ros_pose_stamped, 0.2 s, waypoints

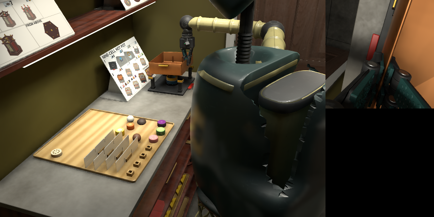R 784 -518 170, -4 2 -100, 89 46 -3, 3. Base. Camera -477 794 828, 66 -58 -47, -67 -74 -3
pose: {position: {x: 0.7842, y: -0.5177, z: 0.1701}, orientation: {x: -0.520, y: -0.854, z: 0.003, w: 0.023}}
gripper: {position: 0.0029}
base: {forward: 0.0000, left: 0.0000, turn_left: 0.000}

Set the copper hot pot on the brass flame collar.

pose: {position: {x: 0.7842, y: -0.5177, z: 0.1721}, orientation: {x: -0.520, y: -0.854, z: -0.005, w: 0.019}}
gripper: {position: 0.0002}
base: {forward: 0.0002, left: 0.0000, turn_left: -0.001}
